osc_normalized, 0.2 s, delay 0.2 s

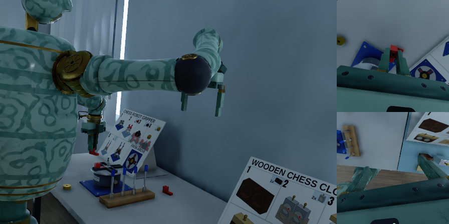R 346 -453 402, 0 0 -100, 0 -100 0, 110. L 482 141 130, 0 0 -100, 100 5 0, 15. Base. Camera -598 -941 528, 83 54 -13, 55 -83 10

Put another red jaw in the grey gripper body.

[0.000, 0.000, 0.000, 0.000, 0.000, 0.000, -1.00, -0.083, -0.237, 0.011, 0.005, -0.002, -0.217, 0.99, 0.000, 0.000, 0.000]
